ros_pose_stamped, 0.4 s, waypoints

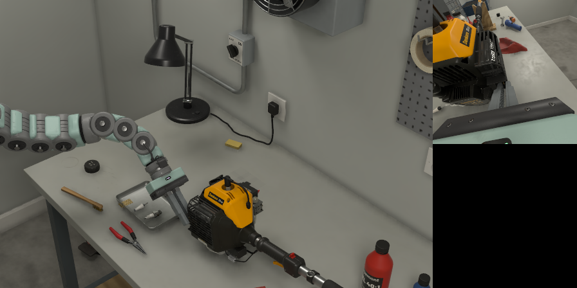R 639 418 88, 76 -6 -64, -8 -100 -1, 8. Base. Camera 1712 -519 1379, -58 57 -58, 70 71 -1
pose: {position: {x: 0.6387, y: 0.4181, z: 0.0876}, orientation: {x: 0.906, y: -0.038, z: 0.422, w: 0.014}}
gripper: {position: 0.0079}
base: {forward: 0.0000, left: 0.0000, turn_left: 0.000}

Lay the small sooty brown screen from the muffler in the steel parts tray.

pose: {position: {x: 0.6383, y: 0.4178, z: 0.0876}, orientation: {x: 0.906, y: -0.037, z: 0.421, w: 0.014}}
gripper: {position: 0.0000}
base: {forward: 0.0001, left: 0.0000, turn_left: 0.000}
